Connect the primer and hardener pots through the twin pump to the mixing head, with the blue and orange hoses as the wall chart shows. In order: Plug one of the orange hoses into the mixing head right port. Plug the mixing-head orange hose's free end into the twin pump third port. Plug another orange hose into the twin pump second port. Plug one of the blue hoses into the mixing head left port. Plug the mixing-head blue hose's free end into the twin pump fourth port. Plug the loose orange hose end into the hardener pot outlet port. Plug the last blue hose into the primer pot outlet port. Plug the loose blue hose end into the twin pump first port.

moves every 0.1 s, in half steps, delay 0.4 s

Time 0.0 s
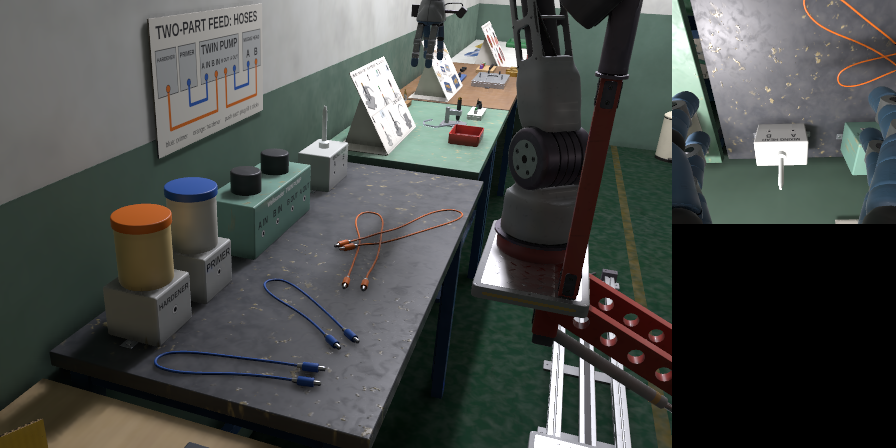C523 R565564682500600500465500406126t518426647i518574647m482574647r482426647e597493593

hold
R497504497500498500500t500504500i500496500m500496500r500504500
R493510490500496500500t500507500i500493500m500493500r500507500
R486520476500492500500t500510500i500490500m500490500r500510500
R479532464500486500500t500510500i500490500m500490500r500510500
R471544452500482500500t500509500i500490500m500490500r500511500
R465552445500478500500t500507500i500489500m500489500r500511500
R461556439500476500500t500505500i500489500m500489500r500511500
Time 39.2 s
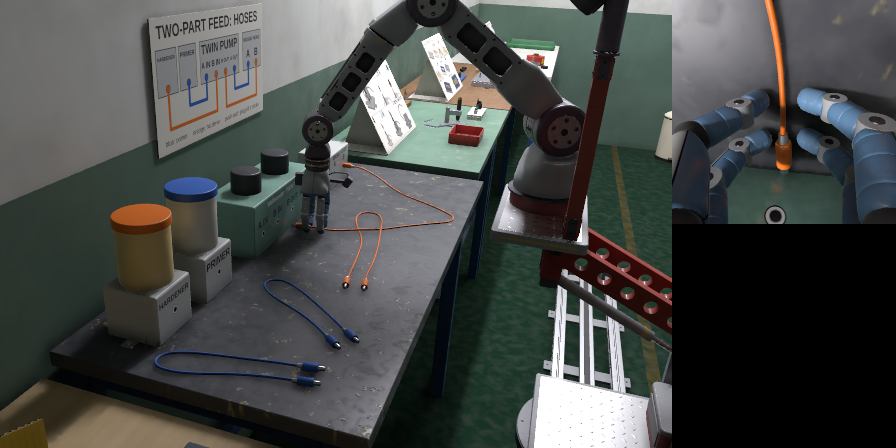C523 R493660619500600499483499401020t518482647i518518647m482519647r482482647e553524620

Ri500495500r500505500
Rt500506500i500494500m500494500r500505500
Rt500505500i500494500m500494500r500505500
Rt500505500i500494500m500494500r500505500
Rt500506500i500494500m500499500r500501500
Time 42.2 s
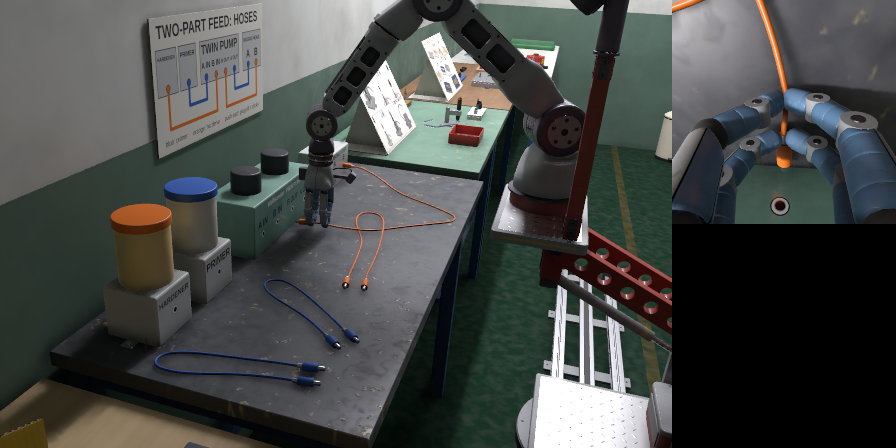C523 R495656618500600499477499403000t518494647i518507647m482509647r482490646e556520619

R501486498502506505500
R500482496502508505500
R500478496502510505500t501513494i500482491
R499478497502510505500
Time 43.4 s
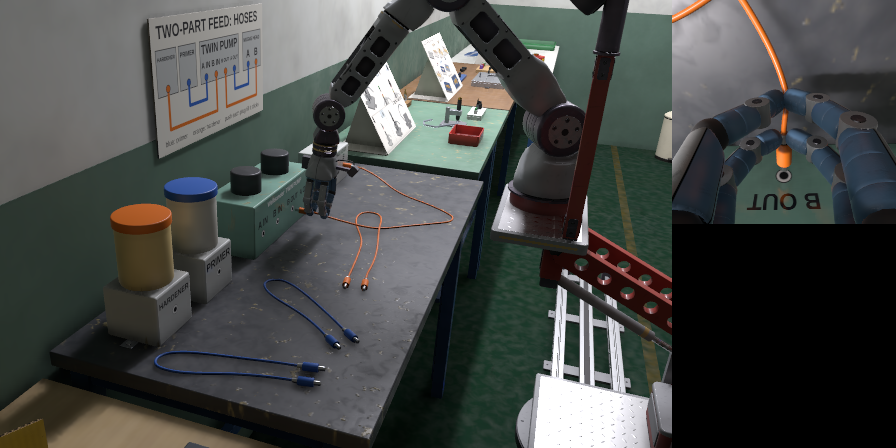C523 R495649617493600502467499406000t518494647i518507647m482509647r482490647e561515618

R496500500
R494502504
R491502505
R491500505
R490498502
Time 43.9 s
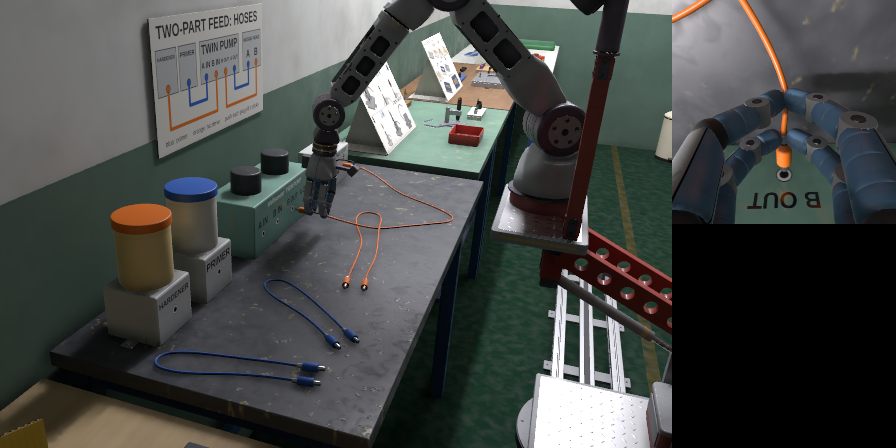C523 R495649617493600502467499406000t518494647i518507647m482509647r482490647e561515618

R492498503
R495500502
hold
Rt501516492i500478488m500479489r500521489
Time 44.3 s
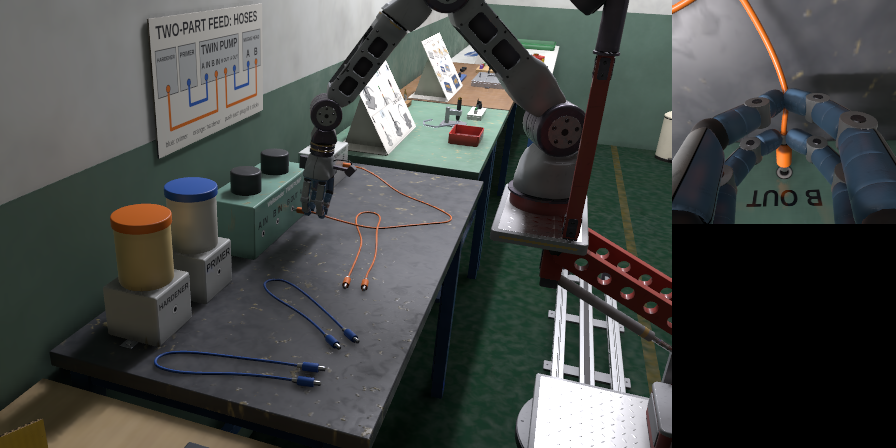C523 R493649618493600502467499406000t518494647i518507647m482509647r482490647e560516618

Rt501518490i500474485m500475486r500524487
Rt501520488i500471482m500472483r500528484
Rt501524485i500467478m500467479r500532480
R497500501t501526484i500464475m500465476r500535477
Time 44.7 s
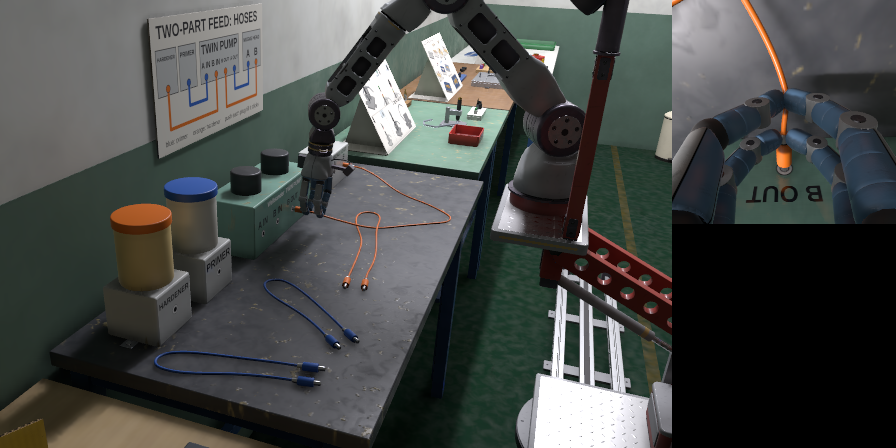C523 R492649618493600502467499406000t518495646i518506647m482508646r482491646e560516618

R496500500
R493500501t501524485i500466477m500467478r500533479
R492498503t501520488i500471482m500472483r500527484
R489498504t501516492i500477487m500478488r500522489
R489498504t501514493i500479489m500480490r500519490
R488500503t501515492i500478488m500479489r500521489
R485500504t501516491i500476487m500477488r500522488
R485500504t501517491i500475486m500476487r500524488
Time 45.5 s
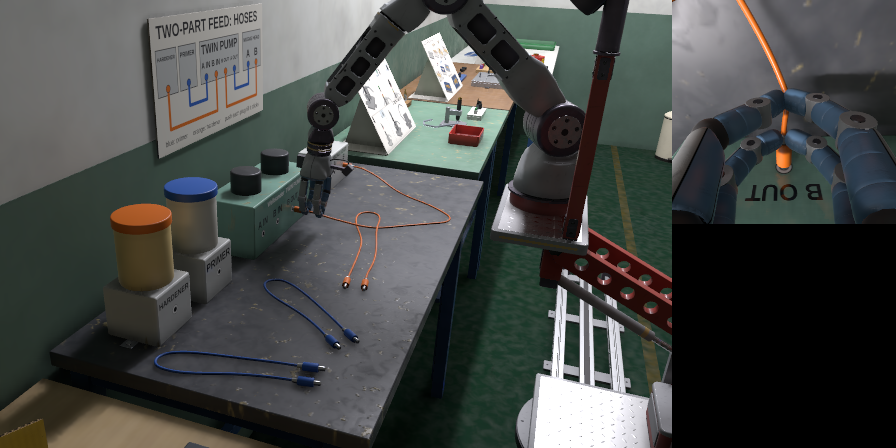C523 R492649619494600502467499406000t518495646i518506647m482508646r482491646e559517619

Rt501518490i500474485m500475486r500525487
R490498502t501519490i500473484m500474485r500526486
Rt501519489i500472483m500473484r500527485
Rt501520488i500471482m500472483r500528484
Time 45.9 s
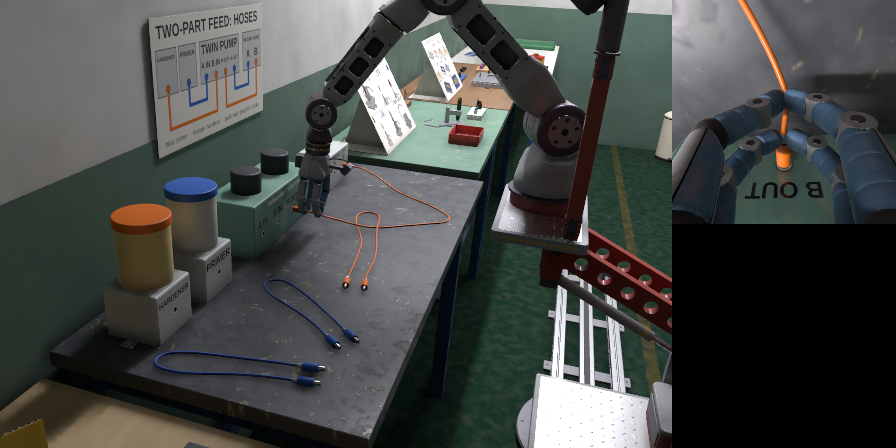C523 R490649619494600501467499406000t518495647i518506647m482508646r482491646e558517619

Rt501521488i500470481m500471482r500529483
Rt501522487i500469480m500470481r500530482
R495500502i500468479m500469480r500531481
R497500501t501523486i500467478m500468480r500532480
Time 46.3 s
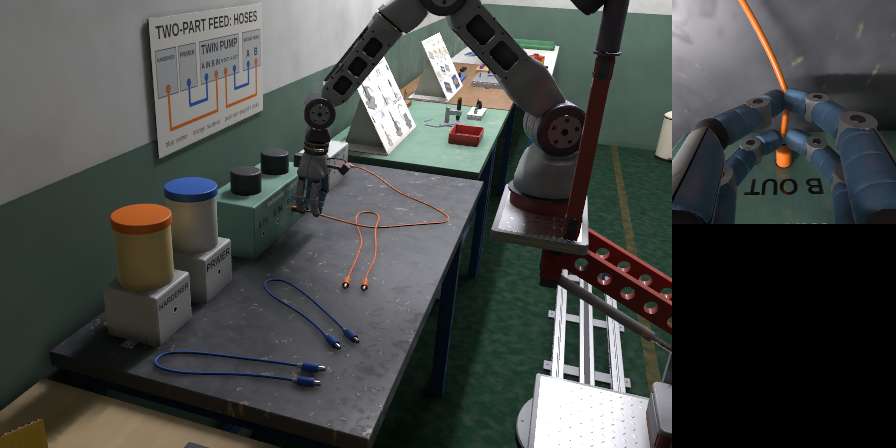C523 R490649619494600502467499406000t518495646i518506647m482508646r482491646e558517619

R500500500t501524485i500466477m500467479r500533479
R503500499i500465476m500466477r500534478
R503500499i500466477m500467478r500533479
R503500499t501520488i500471482m500472483r500527484
Rt501516492i500477487m500478489r500522489
Rt501515493i500478489m500481491r500518491
